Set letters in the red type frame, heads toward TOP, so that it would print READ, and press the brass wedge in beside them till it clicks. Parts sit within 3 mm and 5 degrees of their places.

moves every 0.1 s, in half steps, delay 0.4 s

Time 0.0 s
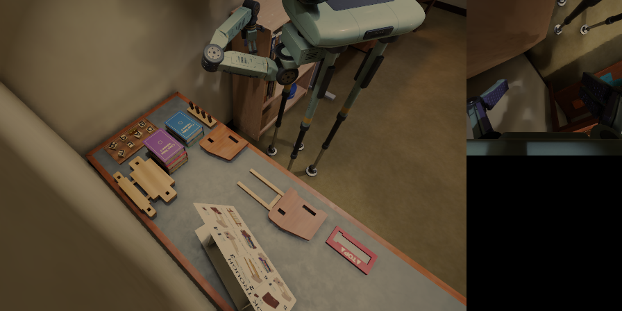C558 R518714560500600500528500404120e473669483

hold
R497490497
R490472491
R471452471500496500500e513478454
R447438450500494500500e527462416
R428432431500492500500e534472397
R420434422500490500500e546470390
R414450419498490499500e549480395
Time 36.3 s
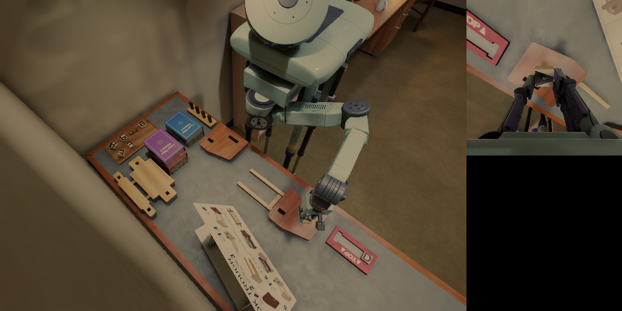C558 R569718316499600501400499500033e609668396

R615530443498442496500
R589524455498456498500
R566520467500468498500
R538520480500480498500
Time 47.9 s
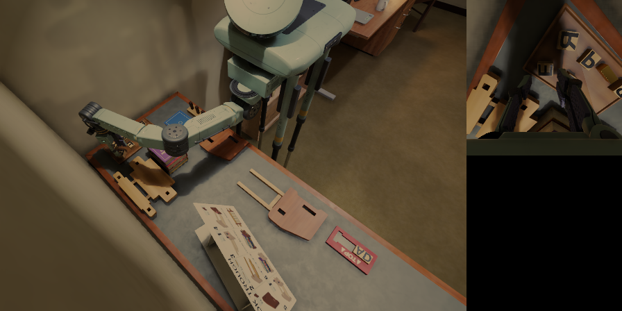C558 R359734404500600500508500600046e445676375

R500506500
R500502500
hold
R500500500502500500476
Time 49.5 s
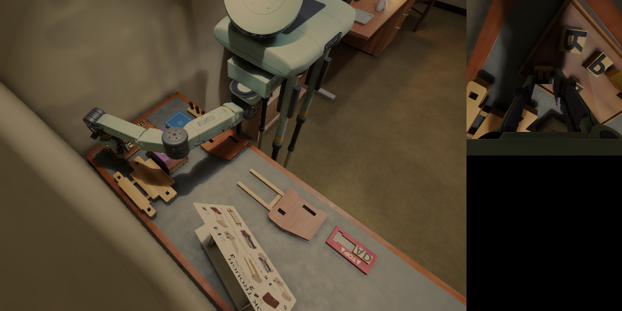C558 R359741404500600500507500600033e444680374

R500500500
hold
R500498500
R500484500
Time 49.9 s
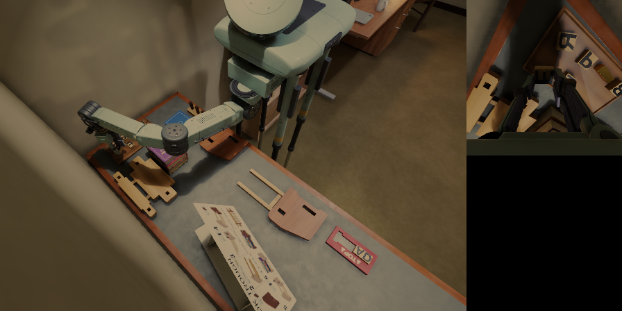C558 R359732404500600500507500600033e445675375

R502466500
R508446498500498500500
R520436493500494500500
R549434481500486500500
R581436470500478500500
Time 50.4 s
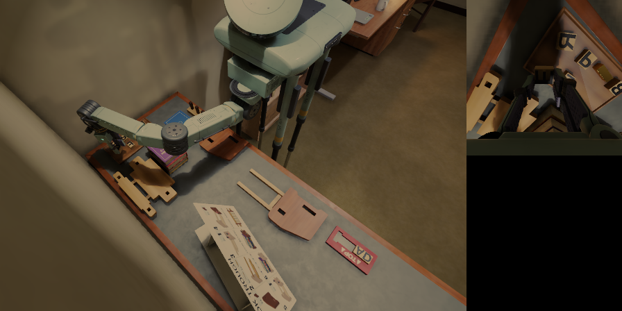C558 R359730404500600500507500600033e445675375

R606448461500472498500
R622460456502466498500
R628480453502464498500
R630492451502464496500
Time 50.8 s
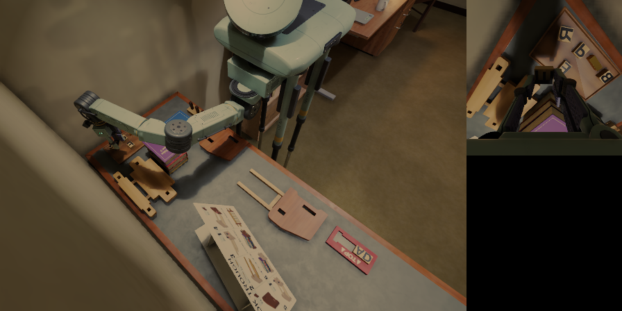C558 R366717402499600500500500600033e449668373

R628498453502466496500
R630500453502464496500
R630500451500464498500e635500473
R626502452500464498500
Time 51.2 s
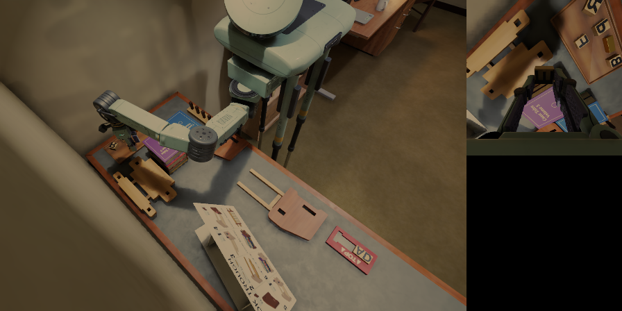C558 R391710393498600500476500597033e472661360

R626502454502464498500
R630500451502464498500
R628500451500464498500
R626502452500464498500
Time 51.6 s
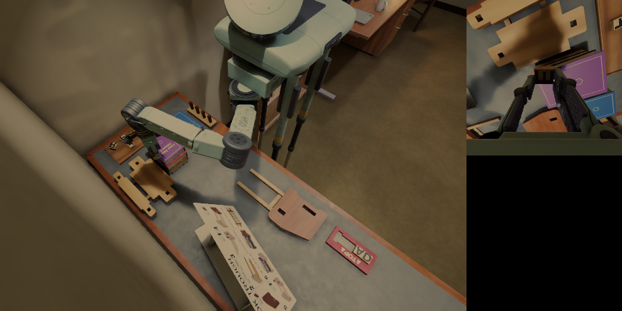C558 R418709383499600500453500588033e499659352

R626502452502464498500
R630500449502464498500
R626500450502466498500e621530556
R624502450500466498500
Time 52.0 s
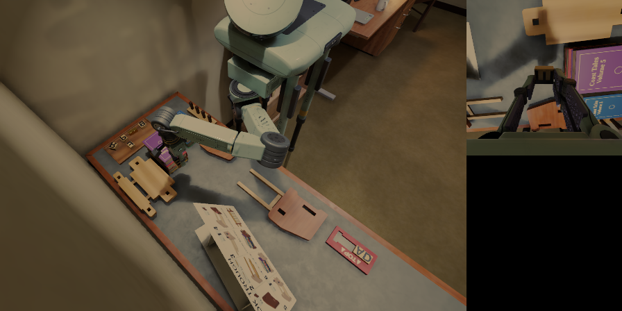C558 R444710373499600500431500573033e529660353

R625502448500464498500e606514581
R627500447500464498500e597492597
R625500446500464498500e583496594
R625500446500464498500e568508585
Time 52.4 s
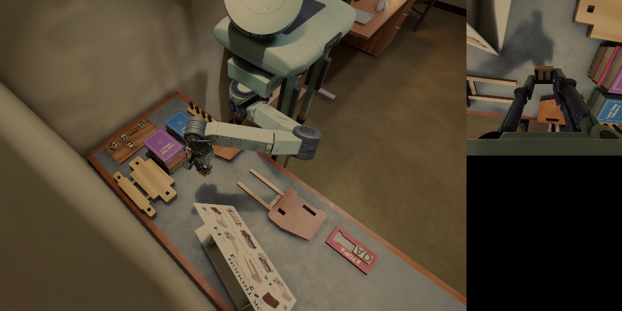C558 R468709364499600500417499556033e557665364

R625502444500464498500e555492587
R625500444500464498500e544482586
R623500444500466498500e536492570
R625502442498466498500
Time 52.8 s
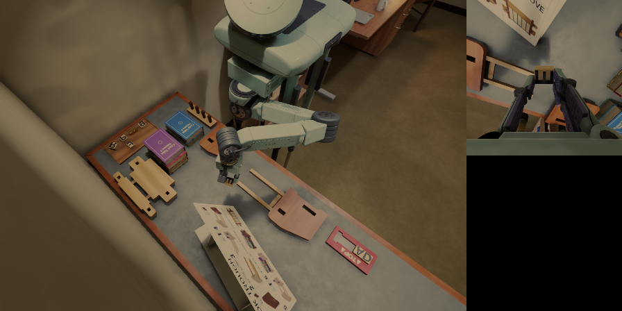C558 R497710352499600500404499530033e578666382

R623510442498464498500
R623516444498464498500
R623524442500464498500
R623530442500466500500
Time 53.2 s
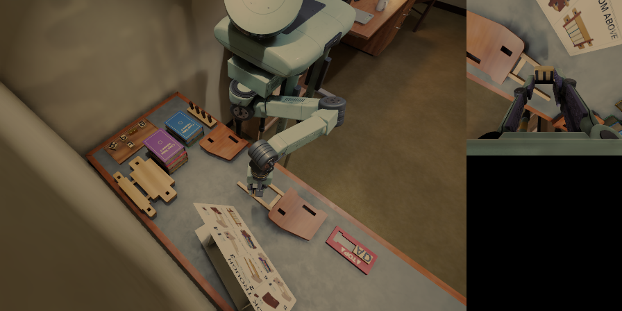C558 R523710340500600501400500505033e588665399

R623536440498464500500
R623536440498464498500
R623536440498466496500
R621536440498466498500
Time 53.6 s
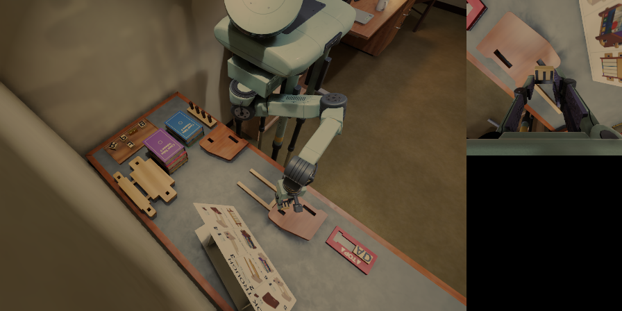C558 R549713328500600501402500479033e591668406

R621536440498464498500
R619536440498464498500
R619536440500466496500
R607532444500470496500
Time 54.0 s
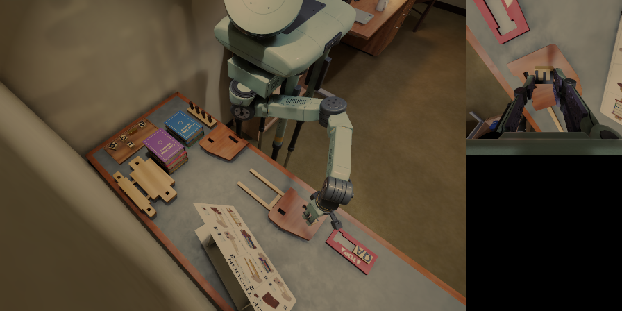C558 R575721316499600501411500455033e592673404

R588524455498476496500
R560518469498482496500
R537518480498488496500
R515520489
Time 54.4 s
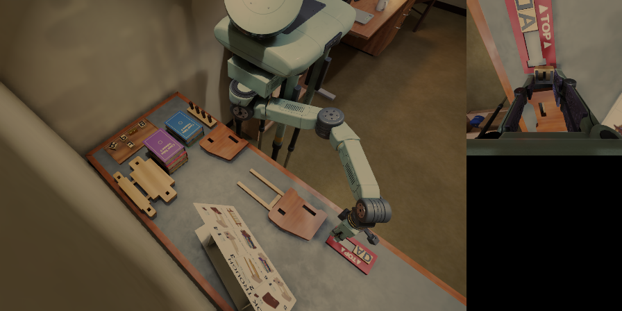C558 R600728304499600501425500434033e589677394

R504522494
R500518498500500500500
R500514500
R500508500
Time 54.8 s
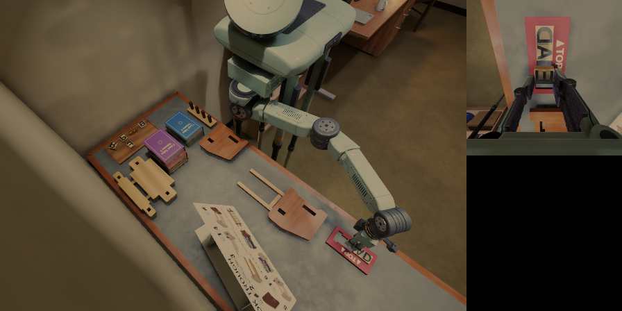C558 R611732299500600500433500426033e583679384

hold
hold
hold
R498508500
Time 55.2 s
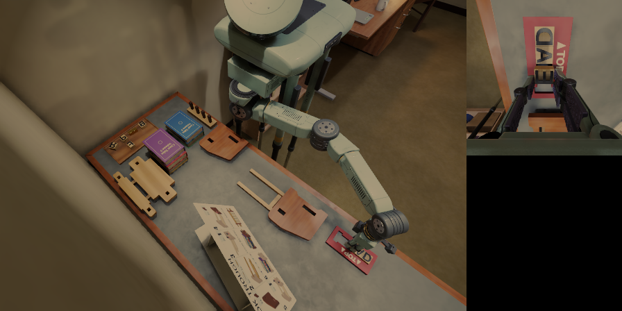C558 R611735298500600500433500426033e583681384

R498516502
R500520502
R500518500
R498516500
R498514500
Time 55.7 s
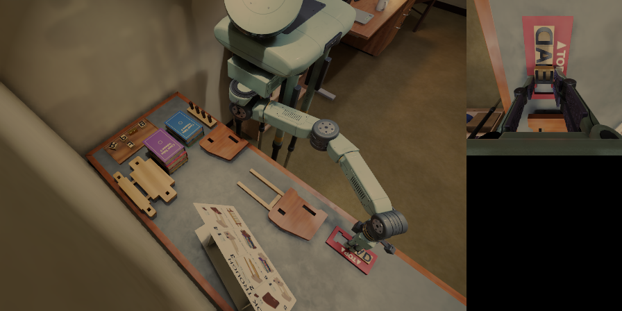C558 R611736298500600500433500426033e583682384

R500514500
R502514498
R502512498
R502506496
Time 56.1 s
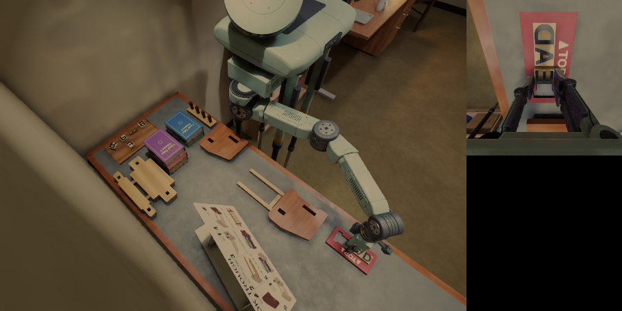C558 R611740298500600500433500426033e584684385

R502502498
hold
hold
R500502500500500500515
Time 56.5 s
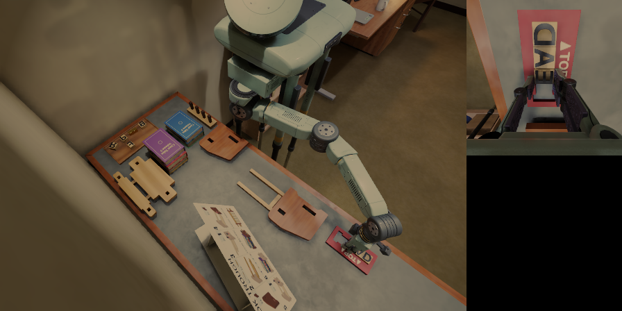C558 R611743298500600500433500426033e584685384

R500502500500500500513
hold
hold
hold
